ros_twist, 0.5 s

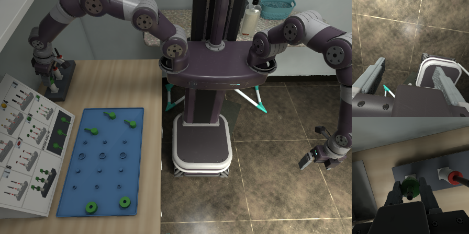R 113 -743 900, 0 -28 -96, -100 -1 1, 34. L 450 371 777, 0 0 -100, 0 -100 0, 94. Base. Camera 839 -182 1633, -59 0 -81, -1 100 1

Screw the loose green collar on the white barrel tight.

right_twist: {linear: {x: 0.003, y: -0.002, z: -0.001}, angular: {x: 0.00, y: 0.00, z: -1.46}}
right_gripper: {position: 0.026}
left_twist: {linear: {x: 0.000, y: 0.000, z: 0.000}, angular: {x: 0.00, y: 0.00, z: 0.00}}
left_gripper: {position: 0.094}
cmd_vel: {linear: {x: 0.000, y: 0.000}, angular: {z: 0.000}}
